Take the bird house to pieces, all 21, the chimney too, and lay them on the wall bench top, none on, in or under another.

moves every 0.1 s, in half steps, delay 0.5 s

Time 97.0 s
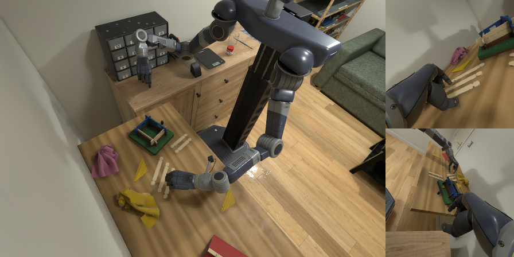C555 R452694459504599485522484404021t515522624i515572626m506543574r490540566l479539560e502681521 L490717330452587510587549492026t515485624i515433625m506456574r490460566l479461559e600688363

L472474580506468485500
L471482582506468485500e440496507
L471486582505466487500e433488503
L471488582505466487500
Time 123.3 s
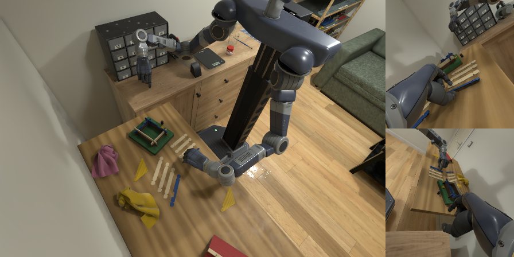C555 R452694459504599485522484404021t515522624i515572626m506543574r490540566l479539560e502681521 L510721361463587533569550448008t515469624i515435625m506457573r490459564l479461558e609691368

L509498496t500509502
L513496493
L514492491
L514486491
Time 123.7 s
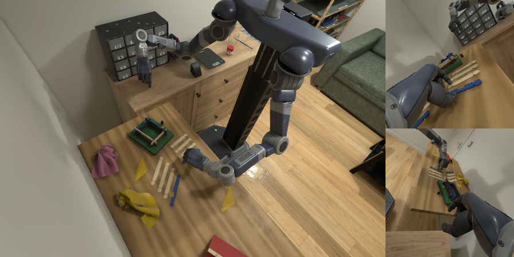C555 R452694459504599485522484404021t515522624i515572626m506543574r490540566l479539560e502681521 L510721361462587533569550448012t515472623i515433625m506457574r490459566l478461559e609691368

L506476497499492497500t499502500
L493466505500478491500t500496499
L479462514501470489500t500494499e512506515
L471462517501466489500
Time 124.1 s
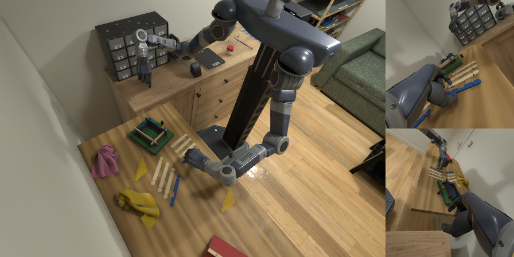C555 R452694459504599485522484404021t515522624i515572626m506543574r490540566l479539560e502681521 L511720360463587533569550448016t516476625i515433625m506457574r490459566l478461559e610691368

L466464518502464488500
L463470519502464488500
L460474520501466489500
L459478522501466489500
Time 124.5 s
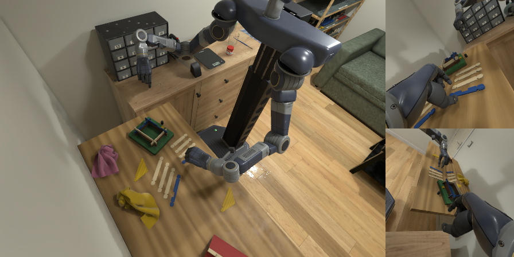C555 R452694459504599485522484404021t515522624i515572626m506543574r490540566l479539560e502681521 L511715359463588529577547456018t515478625i515433625m506457574r490459566l478461559e612692370

L458482523501466489500
L457484523501464489500
L456488520502464488500
L456492520502464488500
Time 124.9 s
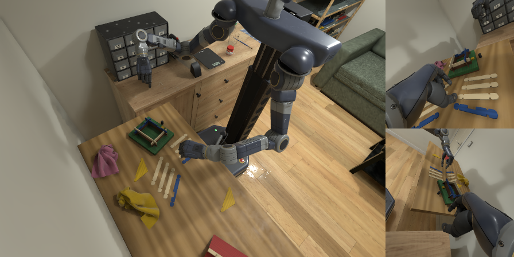C555 R452694459504599485522484404021t515522624i515572626m506543574r490540566l479539560e502681521 L503708363465591520590539479015t515474624i515433625m506457574r490459566l478461559e612693372

L455494522501464489500
L455494522501464489500
L456494520501466489500
L456494520501466489500
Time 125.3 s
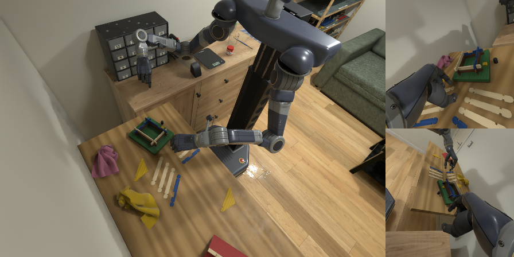C555 R452694459504599485522484404021t515522624i515572626m506543574r490540566l479539560e502681521 L493704367469594513595530504015t515474624i515433625m506457574r490459566l478461559e606693371

L455494522500464487500
L455492522500464487500
L453492521501464489500
L454494519501466489500e415458508
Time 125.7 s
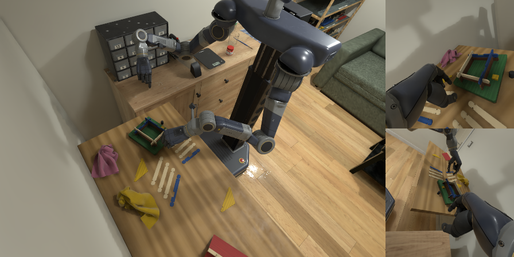C555 R452694459504599485522484404021t515522624i515572626m506543574r490540566l479539560e502681521 L483703372476597507593521529015t515474624i515433625m506457574r490459566l478461559e593691369

L456496520501466489500e415454516
L456496520501464489500e417452529
L455500522501466489500
L456504520501466489500
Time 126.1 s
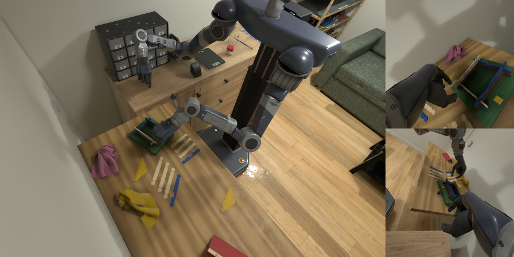C555 R452694459504599485522484404021t515522624i515572626m506543574r490540566l479539560e502681521 L472702376484599502584512553015t515474624i515433625m506457574r490459566l478461559e575685367

L462508516501470489500
L474510511499480493500
L488510505499490497500
hold
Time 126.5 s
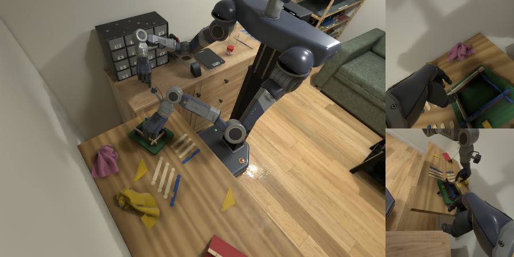C555 R452694459504599485522484404021t515522624i515572626m506543574r490540566l479539560e502681521 L462701381493600500567505574015t515474624i515433625m506457574r490459566l478461559e557675371

hold
hold
hold
L502508501t500496500i500504500
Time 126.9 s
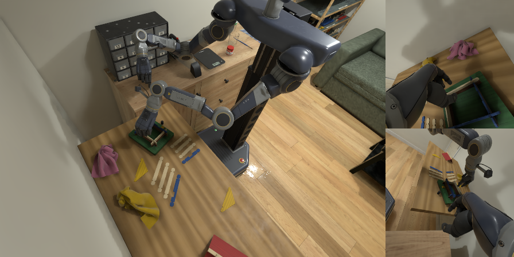C555 R452694459504599485522484404021t515522624i515572626m506543574r490540566l479539560e502681521 L454704384500600499552500585015t515474624i515433625m506457574r490459566l478461559e543666381

L503516499
L504518500i500504500
L504518500t499496500i500505500
L503516499
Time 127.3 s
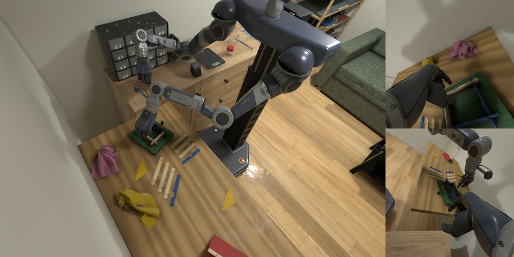C555 R452694459504599485522484404021t515522624i515572626m506543574r490540566l479539560e502681521 L454704384500600500551500586015t515474624i515433625m506457574r490459566l478461559e543665382

L503510499t499496500i500505500
Lt500496500i500505500
Lt500496500i500505500
Lt501496500i501505500
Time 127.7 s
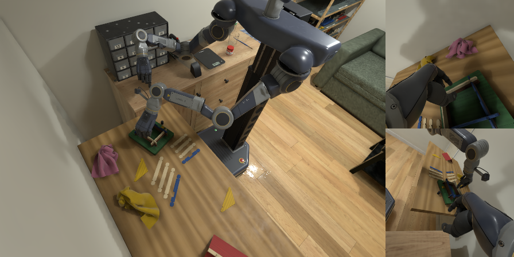C555 R452694459504599485522484404021t515522624i515572626m506543574r490540566l479539560e502681521 L454708384500600499552501586009t515471624i516437625m506457574r490459566l478461559e543666382

Lt500496500i501505500
Lt500496500i501505500
Lt500496500i500502500
L503496499t500498499i500505498
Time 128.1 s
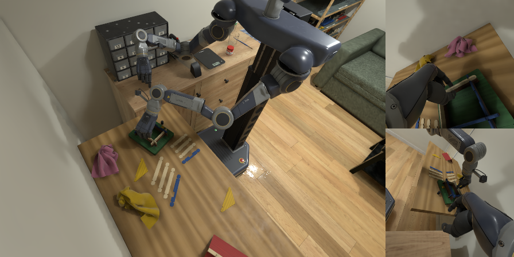C555 R452694459504599485522484404021t515522624i515572626m506543574r490540566l479539560e502681521 L454710384500600499552501586001t515466624i516443626m506457574r490459566l478461559e543667383

L503492499t500497499m500500498r500500498l500500498
L503486499
L504480500t501497499i501503499m500500497r500500498
L504478500
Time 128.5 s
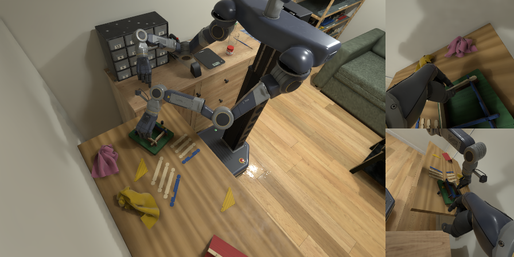C555 R452694459504599485522484404021t515522624i515572626m506543574r490540566l479539560e502681521 L454710384500600499552501586000t515463625i517447626m506457574r490459566l478461559e543667383

L503478499
L503486499
L503494499
hold
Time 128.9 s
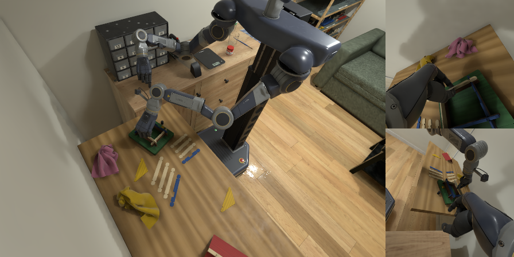C555 R452694459504599485522484404021t515522624i515572626m506543574r490540566l479539560e502681521 L454708384500600499552501586000t515463625i516447626m506457572r491459564l478461558e543667383

hold
L510498489499514506500
L522498475496528512500
L537498456494532515500e567544440
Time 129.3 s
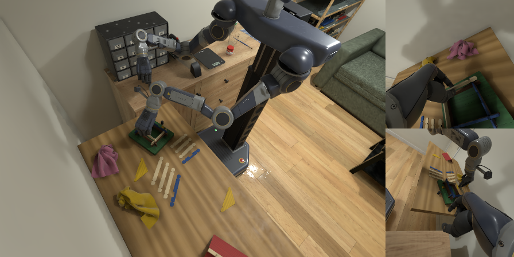C555 R452694459504599485522484404021t515522624i515572626m506543574r490540566l479539560e502681521 L454704384500600499552500586000t515463624i517447626m506457571r491459563l478461558e543666382

L547498441494532515500
L554500427495532513500i500503499m500500499r499500499l501500499
L560502419495530513500
L561506417494530515500
L562510415494532515500e609536478
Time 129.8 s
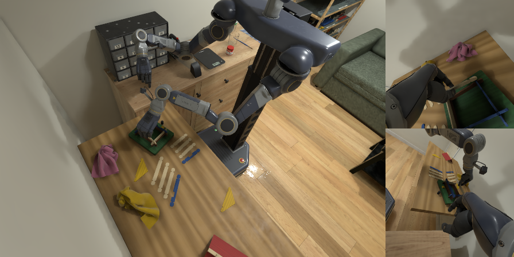C555 R452694459504599485522484404021t515522624i515572626m506543574r490540566l479539560e502681521 L457704380494600498563505578000t515463624i517447626m506457571r491459563l478461558e548670378

L562512415495532513500e603526484
L563514413495532513500e593518490
L560514414494532515500e586508491
L560514414494532515500e576494483
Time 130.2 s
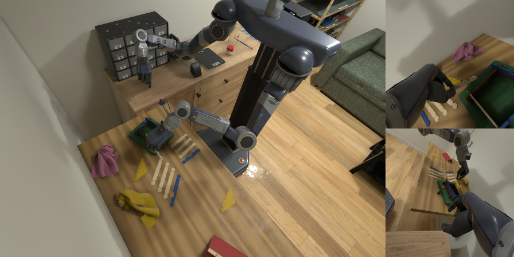C555 R452694459504599485522484404021t515522624i515572626m506543574r490540566l479539560e502681521 L468704364483598496578516560000t515463624i517447626m506457570r490459563l479461557e569681366

L563518413495532513500
L562520415495532513500
L558526420494532515500
L552532426494532515500
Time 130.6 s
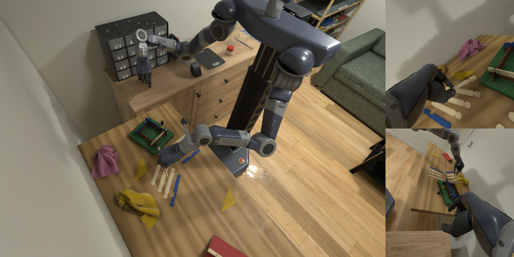C555 R452694459504599485522484404021t515522624i515572626m506543574r490540566l479539560e502681521 L481707345471596498588527539000t515463624i517447626m506457570r490459563l479461557e592687363

L541536443494532515500
L528534458494532515500
L517528475494524511500
L511520488496514507500
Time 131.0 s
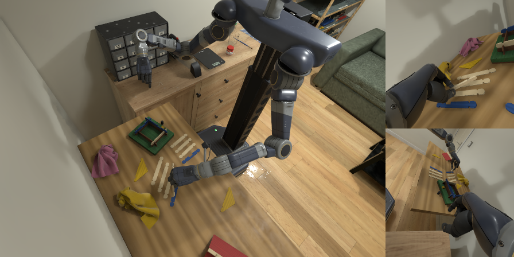C555 R452694459504599485522484404021t515522624i515572626m506543574r490540566l479539560e502681521 L494711326461592502591538516000t515463624i517447626m506457570r490459563l479461557e607685359

L506510497
hold
hold
hold
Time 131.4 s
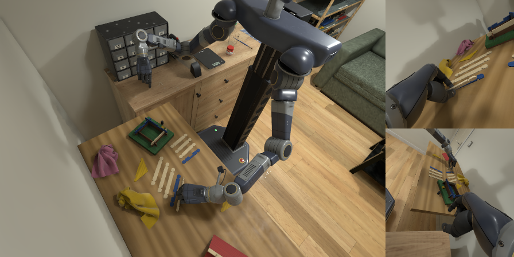C555 R452694459504599485522484404021t515522624i515572626m506543574r490540566l479539560e502681521 L501719314452588509587548494000t515463624i517447626m506457570r490459563l479461557e606683356

Lt500498499i500502499
L502498501t500499500i500501500
Lt500501500i500499500
Lt500502500i500498500
Lt500504500i500497500
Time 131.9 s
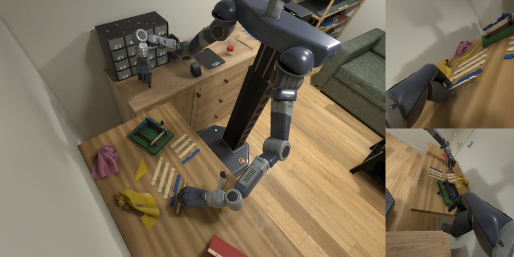C555 R452693459504599485522484404021t515522624i515572626m506543574r490540566l479539560e502681521 L502721314451587510586550490000t515463624i517447626m506457570r490459563l479461557e604682356

Lt500505500i499495500
Lt500510500i499487500m500500502r500500502l500500501
Lt500507500l500500502
Lt500508500m500500502
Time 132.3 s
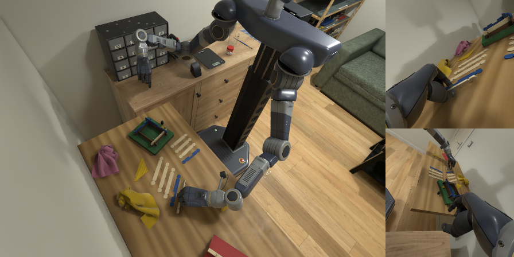C555 R452694459504599485522484404021t515522624i515572626m506543574r490540566l479539560e502681521 L502721314451587510586550490000t515464624i516446626m506457570r490459563l479461557e604682356

Lm500500502r500500502l500500502
Lt500507501m500500502
Lt500507501
L504500500
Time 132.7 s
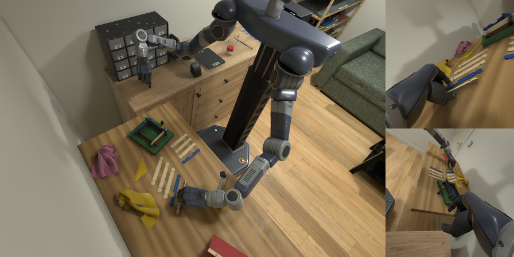C555 R452694459504599485522484404021t515522624i515572626m506543574r490540566l479539560e502681521 L502721314451587510586550490006t515469624i516438626m506457571r490460563l479461557e604682356

L506500501t500507501
L509500500m500500501
L511496501t500507502
L513492500
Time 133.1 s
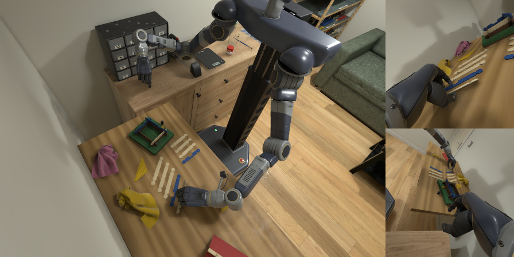C555 R452694459504599485522484404021t515522624i515572626m506543574r490540566l479539560e502681521 L502721314451587510586550490012t515472623i515432626m506457573r490460566l478461559e604682356

L516486499t499505501
L515480501500498500500
L502470517503488495500t500497500
L489462535505476487500t500495499e533506510
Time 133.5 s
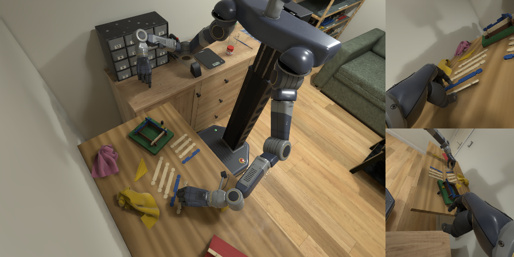C555 R452694459504599485522484404021t515522624i515572626m506543574r490540566l479539560e502681521 L503721313451587510586550490014t515474624i515432626m507457574r490460566l478461560e604682356

L474452559506470485500t500495499e531504509
L464448578505468487500
L456454592505468487500
L454466598506468488500
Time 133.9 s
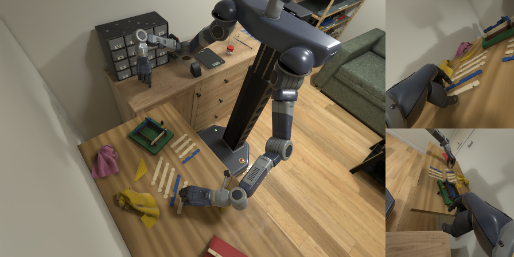C555 R452694459504599485522484404021t515522624i515572626m506543574r490540566l479539560e502681521 L506717313452587509587549492020t515479625i515432626m507457574r490460566l478461560e607683356

L453478599506468488500
L453486599506466485500
L453490599506466485500
L453492599505466487500
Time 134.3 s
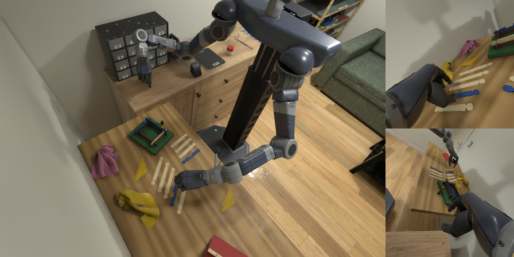C555 R452693459504599485522484404021t515522624i515572626m506543574r490540566l479539560e502681521 L499708327460592502591539513015t515474624i515432626m507457574r490460566l478461560e613684359

L453492599505468487500e404486502
L454492598505468487500e393472498
L453492599505468487500e382466511
L452492601505468487500e376460526
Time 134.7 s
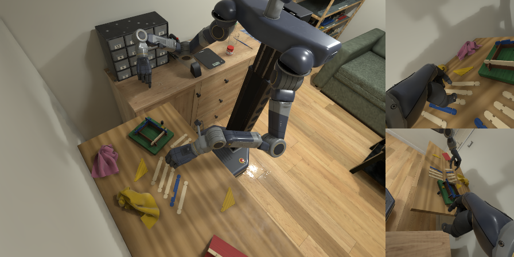C555 R452694459504599485522484404021t515522624i515572626m506543574r490540566l479539560e501681521 L489703350471596499589528537015t515474624i515432626m507457574r490460566l478461560e603688363

L453492599506468485500e379454543
L455494596507468486500e389452557
L461502583506470488500e406454564
L470508566505470487500
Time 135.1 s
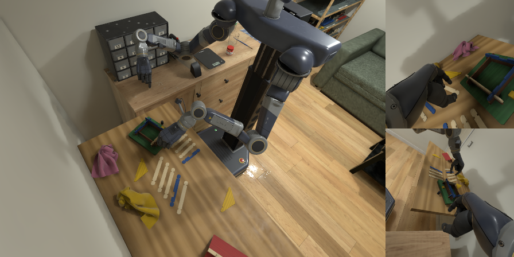C555 R452694459504599485522484404021t515522624i515572626m506543574r490540566l479539560e502681521 L479702371482598496579517559015t515474624i515432626m507457574r490460566l478461560e583686365

L482512543503478490500
L492512525503488495500
L499506511503494499500
L501500503
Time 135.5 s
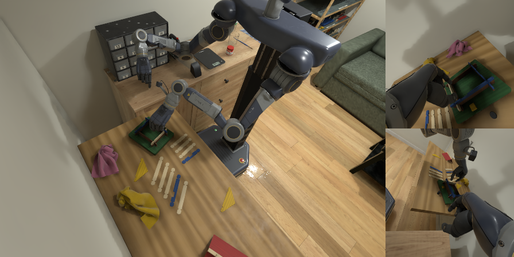C555 R452694459504599485522484404021t515522624i515572626m506543574r490540566l479539560e502681521 L468701393493600498564506577015t515474624i515432626m507457574r490460566l478461560e556677374

L503500499500500500500
hold
Lt500497500i500505500
L503506499t500496500i500506500
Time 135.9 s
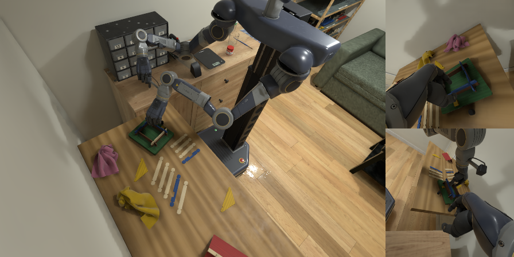C555 R452694459504599485522484404021t515522624i515572626m506543574r490540566l479539560e502681521 L464704401500600500552500586015t515474624i515432626m507457574r490460566l478461560e545671385

L503516499t500496500i500506500
L503520499t500496500i500506500
L503518499t500496500i500506500
L503514499t500496500i501506500
L503508499t500496500i501507500
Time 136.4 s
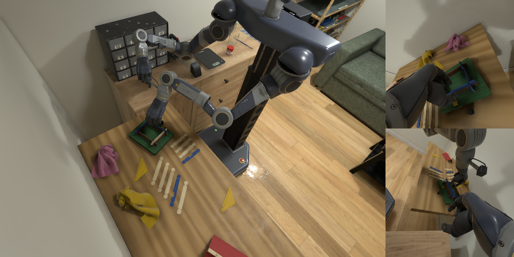C555 R452694459504599485522484404021t515522624i515572626m506543574r490540566l479539560e502681521 L464704401500600500551500586014t515474624i515433626m507457574r490460566l478461560e545670386

L504504500t500496500i501507499
Lt500496500
L503498499t500496500
Lt500498499i500503499m500500499
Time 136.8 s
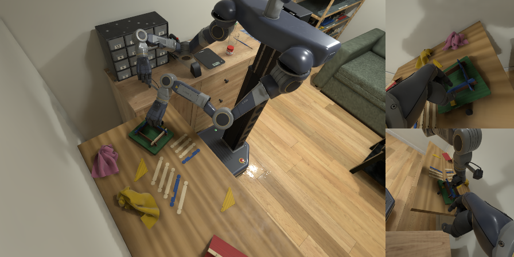C555 R452694459504599485522484404021t515522624i515572626m506543574r490540566l479539560e502681521 L464708401500600500551500586005t515469624i516441626m507457574r490460566l478461560e546672386

L503498499m500500498r500500498l501500499
Lt500498499i501505499m500500497l501500498
L503494499t500497499r500500497
L503490499m500500498l500500498
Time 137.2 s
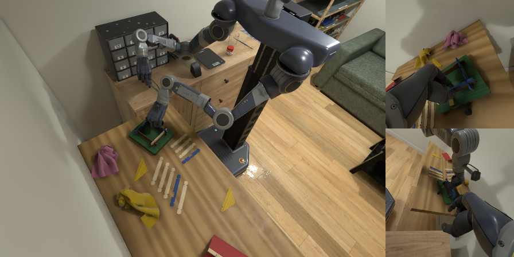C555 R452694459504599485522484404021t515522624i515572626m506543574r490540566l479539560e502681521 L464710401500600500551500586000t515465624i517448626m507457575r490460566l478461560e546672386

L503486499
L503482499
L503478499
L503478499
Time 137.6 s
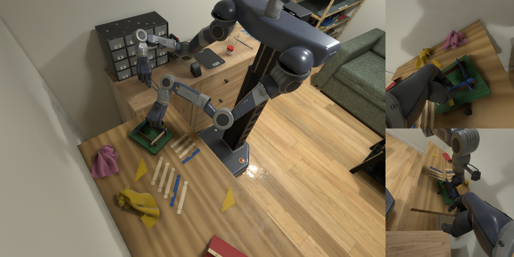C555 R452694459504599485522484404021t515522624i515572626m506543574r490540566l479539560e502681521 L464710401500600500551500586000t515464624i517448626m507457573r490460565l479461559e546672386

L503486499
hold
L504498500
hold
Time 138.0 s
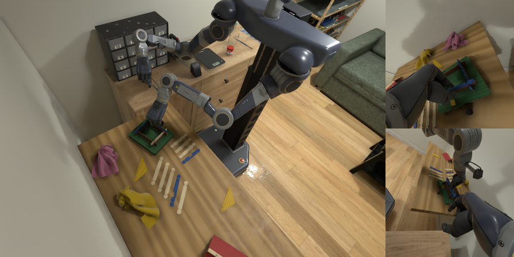C555 R452694459504599485522484404021t515522624i515572626m506543574r490540566l479539560e502681521 L464707401500600500551500586000t515465624i517449626m507457571r490460563l478461557e546672386

L504498497499502502500
L509498487497512505500t501496499i500502499m500500499
L517498471497524510500
L529498449495528513500e562534442
L540498428495528513500e579538435
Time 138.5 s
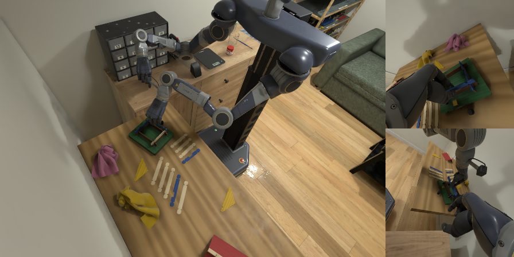C555 R452694459504599485522484404021t515522624i515572626m506543574r490540566l479539560e502681521 L464704401500600500551500586000t515465624i517449626m507457571r490460563l478461557e545671386

L547498414495528513500e595542439
L551500407495530513500e606542452
L553502403495530513500e612540466
L553506403495528513500e612534480
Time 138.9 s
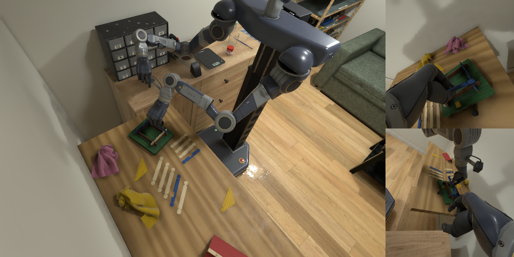C555 R452694459504599485522484404021t515522624i515572626m506543574r490540566l479539560e502681521 L466704398496600498559504581000t515465624i517450625m507457570r490460563l478461557e550674381

L551510402495528513500
L552512401496528512500
L552512401496528512500
L552512401495528513500e581496488
